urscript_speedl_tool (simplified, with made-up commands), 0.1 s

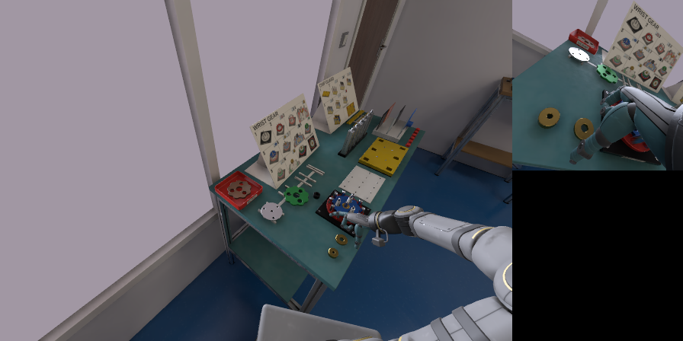R 305 632 361, -18 98 -10, -48 0 88, 77, tips 13 -12 103, 18 35 54, 4 119 95. Base. Camera 1481, 0 68 73, 100 0 0

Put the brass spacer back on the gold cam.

speedl(in_tool([0.000, 0.000, 0.000, 0.00, 0.00, 0.00]), a=5)
rq_move(13)
set_thumb([0.000, 0.000, 0.000])
set_index([0.000, 0.000, 0.000])
set_middle([0.000, 0.000, 0.000])
set_base([0.000, 0.000, 0.00])
